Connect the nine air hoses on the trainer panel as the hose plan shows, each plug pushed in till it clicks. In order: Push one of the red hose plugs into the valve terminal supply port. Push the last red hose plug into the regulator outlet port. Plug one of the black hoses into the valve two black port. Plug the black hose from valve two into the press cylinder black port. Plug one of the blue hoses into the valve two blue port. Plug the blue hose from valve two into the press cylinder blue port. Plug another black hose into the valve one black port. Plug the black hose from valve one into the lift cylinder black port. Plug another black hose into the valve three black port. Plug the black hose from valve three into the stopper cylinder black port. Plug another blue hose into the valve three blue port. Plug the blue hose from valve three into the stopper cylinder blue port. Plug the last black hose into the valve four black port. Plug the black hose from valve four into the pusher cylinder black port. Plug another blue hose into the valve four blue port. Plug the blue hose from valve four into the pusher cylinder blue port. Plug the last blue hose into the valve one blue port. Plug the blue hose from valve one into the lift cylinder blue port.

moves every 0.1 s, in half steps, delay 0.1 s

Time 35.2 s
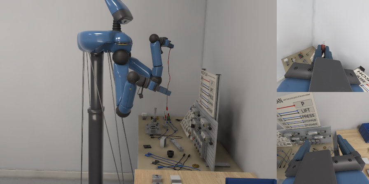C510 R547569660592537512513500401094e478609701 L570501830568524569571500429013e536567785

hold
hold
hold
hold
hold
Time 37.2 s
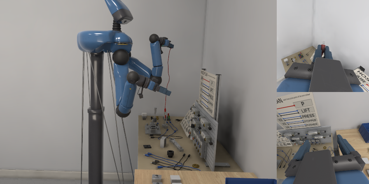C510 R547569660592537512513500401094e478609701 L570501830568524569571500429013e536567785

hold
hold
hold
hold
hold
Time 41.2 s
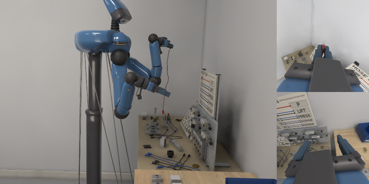C510 R544569647592537512513500401094e474609685 L567501817568524569571500429013e532567770

B492463499
B491460499
B490458500
B490456500
B490455500
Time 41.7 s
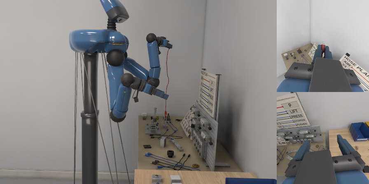C510 R539569625592537512513500401094e469609663 L562501795569524569571500429013e527567748

B490454500
B490453499
B490453499
B490453500
B490454500
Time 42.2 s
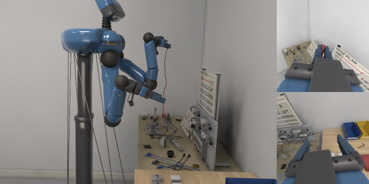C510 R533569599592537512513500401094e463609637 L556501769569524569571500429013e521567722

B490456500
B490458500
B491460500
B492462499
B492466499
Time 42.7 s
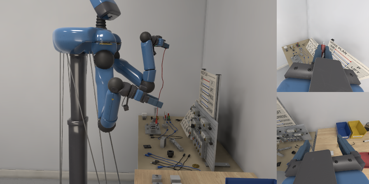C510 R528569577592537512513500401094e459609618 L551501747569524569571500429013e517567703

B493469500
B494473500
B495477500
B496481500
B497485500
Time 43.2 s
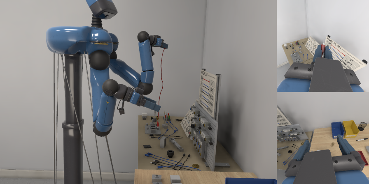C510 R524569560592537512513500401094e455609602 L547501730569524568571500429013e513567686

B498490500
hold
hold
hold
hold
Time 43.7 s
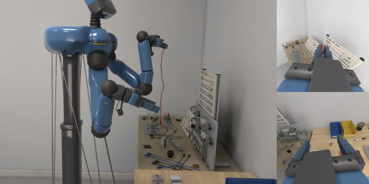C510 R523569556592537512513500401094e454609597 L546501725569524568571500429013e512567682

hold
hold
hold
hold
hold
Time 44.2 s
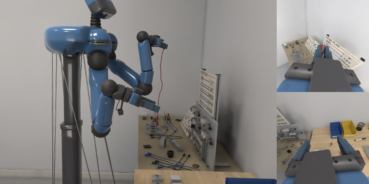C510 R523569556592537512513500401094e454609597 L546501726569524568571500429013e512567682

hold
hold
hold
L499500498
R499510498e500510500 L499508498e500510500
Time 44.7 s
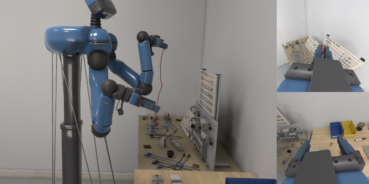C510 R523569556592537512513500401094e454609597 L547501726569524568571500429013e512567682

R500524500e500524500 L500522500e500524500
R500536500e500536500 L501538502e500538500
R501546502e498542505 L501548502e496548502
R500550500e497544508 L500550500e495550503
R500546500e498542505 L500544500e496546502
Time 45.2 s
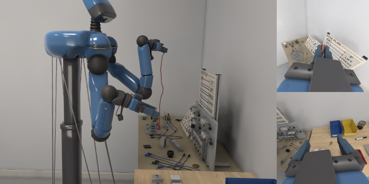C510 R523577556592537512513500401094e453616598 L547509726569524568571500429013e511575682

R498540501e500540500 L498538501e500540500
R498538501e500540500 L498538501e502538499
R500538500e501540497 L500538500e500538500
R500540500e501540497 L500540500e500540500
R500538500e501540497 L500538500e501538497
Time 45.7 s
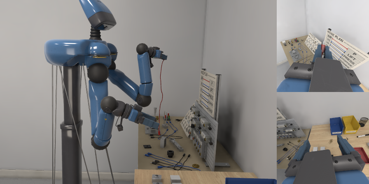C510 R523589556592537512513500401094e453628599 L546521726569524568571500429013e511587682

R500528500e504538489 L500530500e505528496
R500514500e504524489 L498514501e506514495
hold
hold
hold
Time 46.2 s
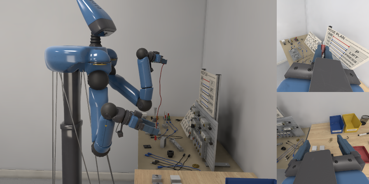C510 R523595556592537512513500401094e454635597 L547527726569524568571500429013e512593682

R498500501
hold
hold
hold
hold
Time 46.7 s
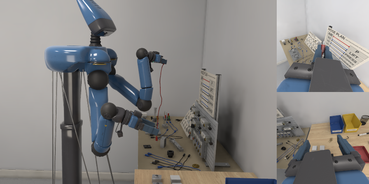C510 R523595556592537512513500401094e454635597 L546527726569524568571500429013e512593682

hold
L507500510
L514500520
L522500531
L528500540500502500500
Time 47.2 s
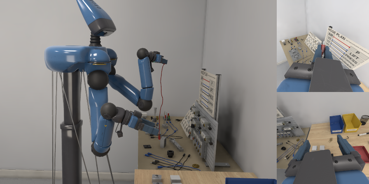C510 R523595556592537512513500401094e454635597 L548527728569524569571500429013e514593684

L535502541502508499500
L537504540501516497500
L537506540502524495500
L535506539504530494500
L531506545504534494500
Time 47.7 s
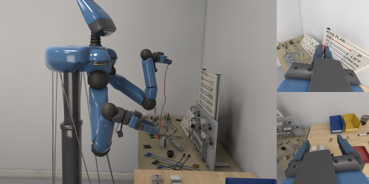C510 R523595556592537512513500401094e454635597 L559528740578521559560500420013e522596705

L526506554504536494500
L522506563504536494500
L516508568502534495500
L508506561501530497500
L501502548500524500500
